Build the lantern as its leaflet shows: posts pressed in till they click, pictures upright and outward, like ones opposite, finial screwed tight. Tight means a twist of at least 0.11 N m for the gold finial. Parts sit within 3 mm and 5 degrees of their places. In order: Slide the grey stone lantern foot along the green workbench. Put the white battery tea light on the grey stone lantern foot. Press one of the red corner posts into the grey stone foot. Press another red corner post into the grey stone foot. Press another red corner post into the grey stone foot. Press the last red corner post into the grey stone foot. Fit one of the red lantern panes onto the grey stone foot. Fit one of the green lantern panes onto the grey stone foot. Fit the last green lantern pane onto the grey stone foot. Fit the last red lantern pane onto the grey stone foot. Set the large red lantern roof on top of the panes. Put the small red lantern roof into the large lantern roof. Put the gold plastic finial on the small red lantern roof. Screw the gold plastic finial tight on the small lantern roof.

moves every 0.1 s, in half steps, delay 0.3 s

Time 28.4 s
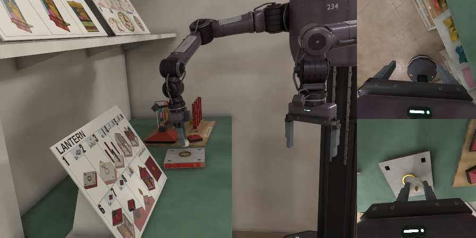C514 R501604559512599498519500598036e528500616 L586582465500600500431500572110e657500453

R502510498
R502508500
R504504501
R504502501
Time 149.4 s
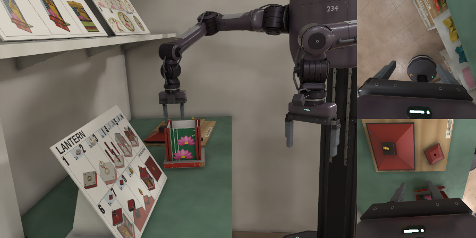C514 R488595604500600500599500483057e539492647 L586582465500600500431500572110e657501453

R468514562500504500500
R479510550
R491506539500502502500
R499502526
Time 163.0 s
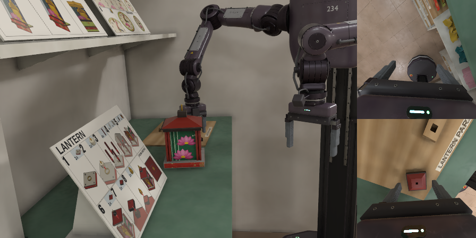C514 R513609612500600500596500528083e543484652 L586582465500600500431500572110e657501453

hold
R504502501
R506514501
R506524503
R506526503
R505520505e491510491
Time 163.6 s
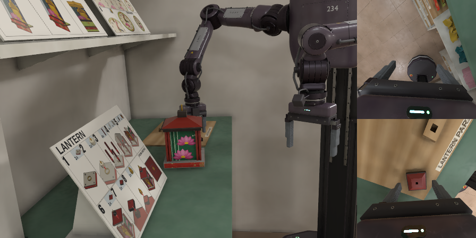C514 R513610611500600500596500528083e543487653 L587582465500600500431500572110e657501453

R504512503
R504506501
hold
hold
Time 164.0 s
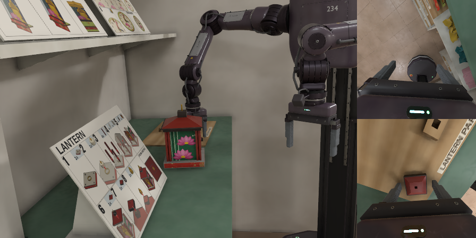C514 R513616612500600500596500528083e542491652 L586582465500600500431500572110e657501453

R502496502500500500460
R502498502500500500460
R504496503500500502460
R504496503
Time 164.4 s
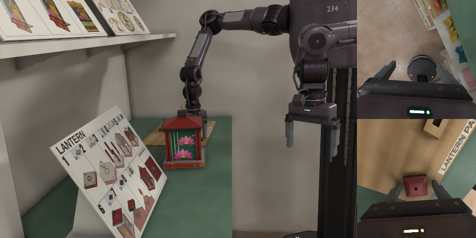C514 R513617612500600500596500528083e542490651 L587582465500600500431500572110e657501453

R504496501500500500500
hold
R502496500500500500460
R502496502500500500490
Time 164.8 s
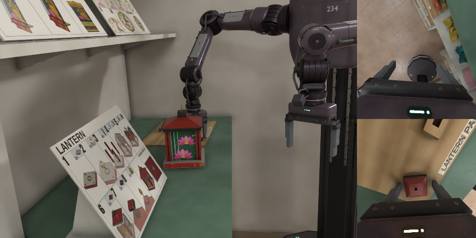C514 R513617612500600500596500528076e542490652 L587582465500600500431500572110e657501453

R504496503500500500490
R504496503500500500490
hold
hold
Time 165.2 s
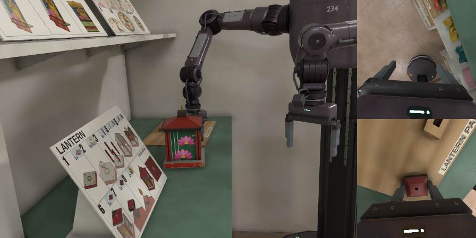C514 R513617612500600500596500528058e542490651 L586582465500600500431500572110e657501453

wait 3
R502482500500498502500e498484498
R500466498500494502500e512494514
R499450490500486500500e536536545
R502438484500476500500e550570553
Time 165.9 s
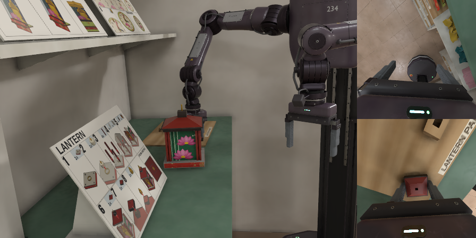C514 R513616612500600500596500528058e542489652 L586582465500600500431500572110e657500453

R499418476500470500500e532544530
R496408469502466500500e502500502
R494406457502462500500
R491404448502462500500
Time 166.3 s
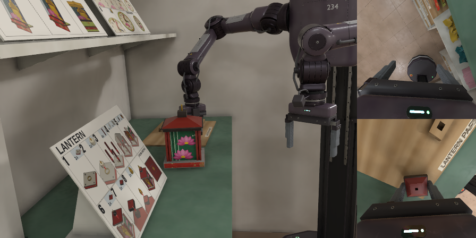C514 R512605609500600499591501541058e552500662 L587582465500600500431500572110e657500453

R489406444500464498500
R492408440500464498500
R490414438500464500500e463402441
R488420434500464500500e469396431
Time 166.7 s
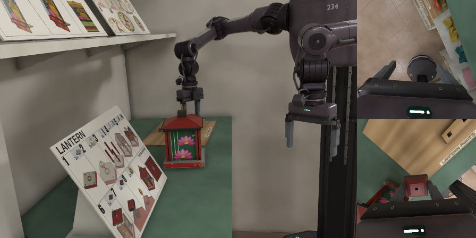C514 R509585599499600500577501564058e546492657 L586582465500600500431500572110e657500453

R485426427500464500500e474404422
R482434419500462500500
R483446415498464500500
R487458414498464500500
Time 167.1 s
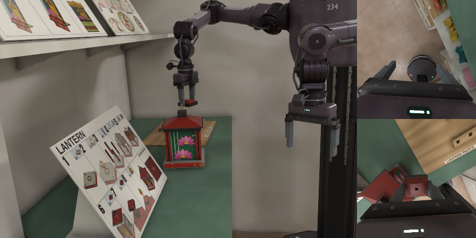C514 R505565582500600500553500585058e540471643 L586582465500600500431500572110e657500453

R492476422500466500500
R495494433500468500500
R498504453498474502500
R499508474498478502500
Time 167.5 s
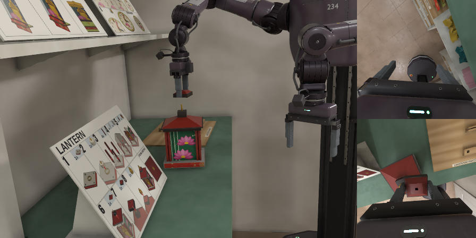C514 R502556564500600501528499596058e536460625 L586582465500600500431500572110e657500453

R501508490498482502500
R501506496500488500500
R500506498500492500500
R502506498500494500500
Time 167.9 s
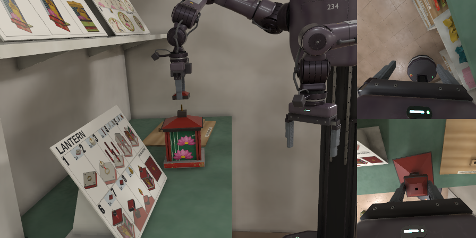C514 R501558556500600500512500599058e535459618 L587582465500600500431500572110e657500453

R502508500
R502508502
R504506503
R504504503
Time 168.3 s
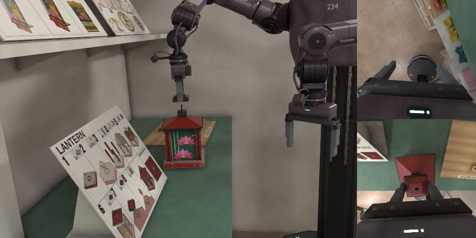C514 R501560556500600500506500600058e535459616 L587582465500600500431500572110e657500453

hold
hold
hold
hold
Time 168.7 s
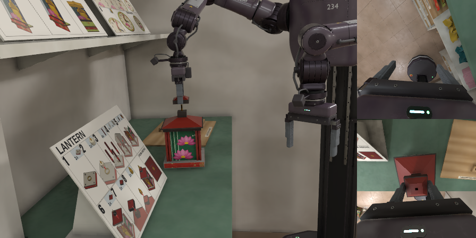C514 R501562556500600500506500600058e535460616 L587582465500600500431500572110e657500453

hold
R502500500
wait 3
R504498501
R506502499
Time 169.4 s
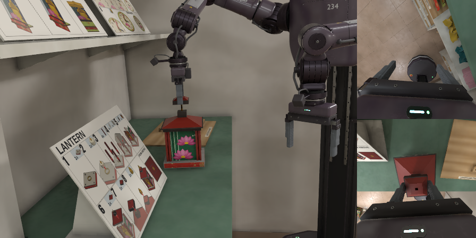C514 R500562556500600500506500600058e535460616 L587582465500600500431500572110e657500453

R506504499
R504506501
R502508502
R502510502
R502510500
R502510500
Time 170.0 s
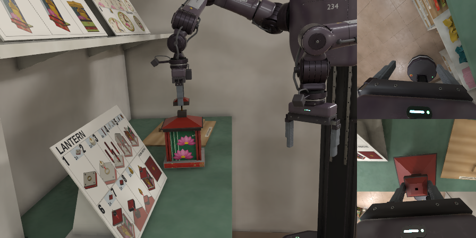C514 R501564556500600500506500600058e534461616 L587582465500600500431500572110e657500453

R504510501
R504510501
R502508500
R502508502
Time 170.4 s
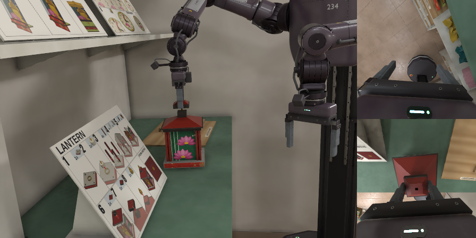C514 R501566556500600500506500600058e534462615 L587582465500600500431500572110e657500453

R504508503
R504508501
R502510500
R502510500
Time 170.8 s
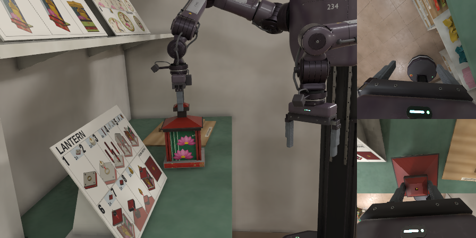C514 R501569556500600500506500600058e533463615 L587582465500600500431500572110e657500453

R502506500
R502498500
hold
hold
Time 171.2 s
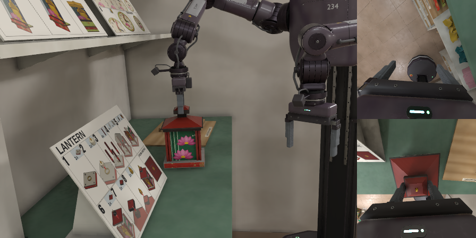C514 R501571556500600500506500600058e533463614 L587582465500600500431500572110e657500453

hold
hold
hold
R502498500500500500519
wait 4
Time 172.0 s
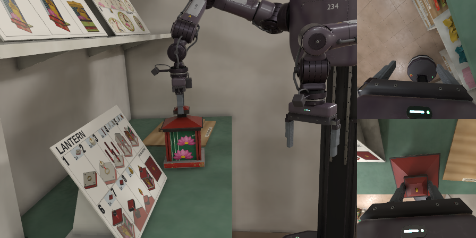C514 R500571556500600500506500600058e533463614 L587582465500600500431500572110e657500453

R504498503
hold
R504488503
R504472503
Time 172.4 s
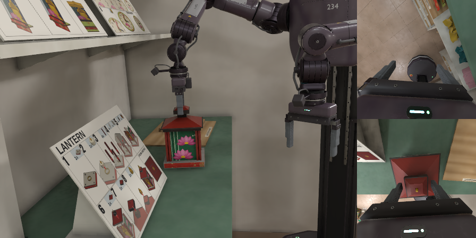C514 R500571556500600500506500600077e533463614 L587582465500600500431500572110e657500453

R505460511
R509456525500502502500
R510454550500504502500
R512458576500504500500
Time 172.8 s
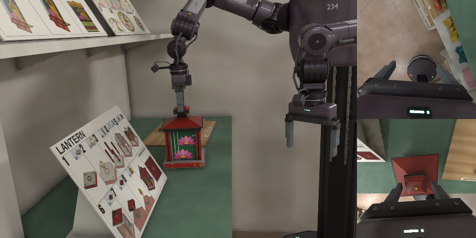C514 R501566557500600500506500600077e534461616 L586582465500600500431500572110e657500453

R514472593
R515490599500504500500
R515508603502504500500e526530580
R513522603502504498474e529528570
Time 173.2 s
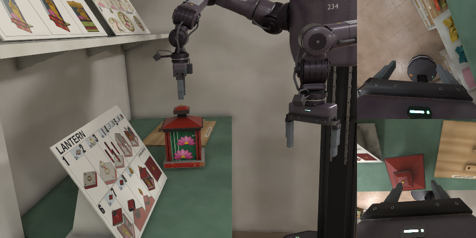C514 R503558571499600499508501600077e539461633 L587582465500600500431500572110e657500453

R509534598e533514557
R508540596502504500500e534506547
R506542594e533498539
R508546592502502500500e529486526
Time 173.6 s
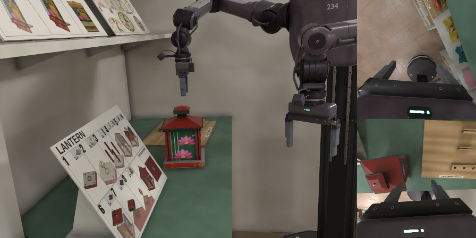C514 R505564596500600499511501599077e546467650 L586582465500600500431500572110e657500453

R512546596502504500500
R514544597
R514542597500502502500
R511542598500504502500
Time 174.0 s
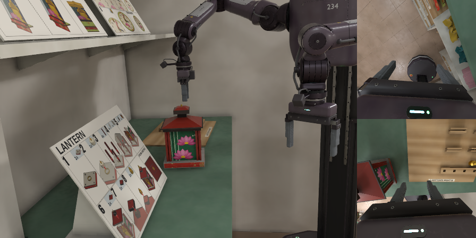C514 R506573613500600500514500599051e554464657 L587582465500600500431500572110e657500453

R511540598500504500500
R512538596
R511538598500502500500
R513540599500504500500
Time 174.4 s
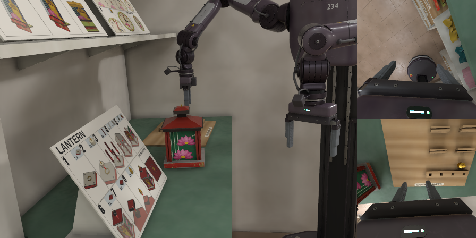C514 R508582635500600500516500599051e558460659 L587582465500600500431500572110e657500453

R513540599
R514536597502502502500
R514532595502504502500
R514532591
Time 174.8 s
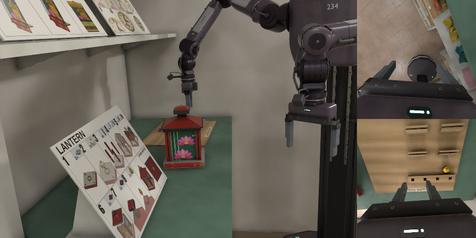C514 R511592659500600500518500598051e558462660 L587582465500600500431500572110e657500453

R512530578500502500500
R512526562500502500500
R508524543
R505522525
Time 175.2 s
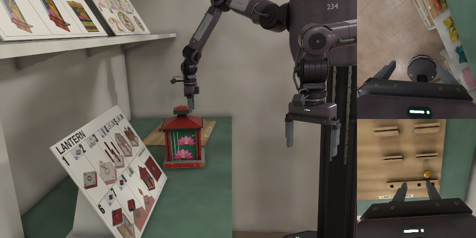C514 R513599676500600500520500598051e557467661 L587582465500600500431500572110e657500453

R505520509
R504514503
R502508500
R502502500
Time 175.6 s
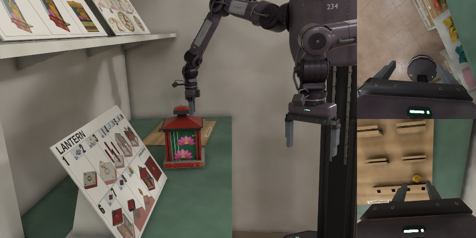C514 R514604683500600500520500598051e555472662 L587582465500600500431500572110e657500453

hold
hold
R500510498
R500522498
R500532498
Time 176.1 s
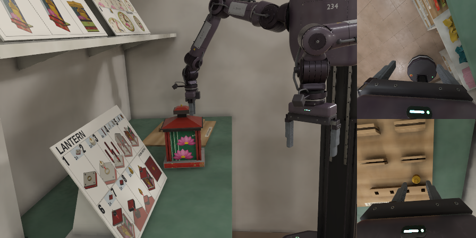C514 R514606683500600500520500598051e555473662 L587582465500600500431500572110e657500453

R500536502
R502532500
R504524501
R504516503
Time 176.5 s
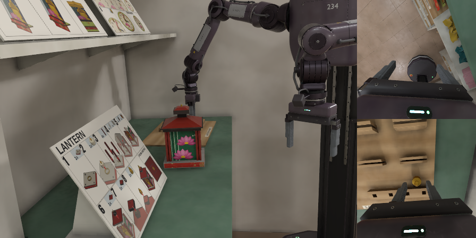C514 R513611682500600500520500598051e553479662 L587582465500600500431500572110e657500453

R504510501
hold
hold
R502498500500500500460
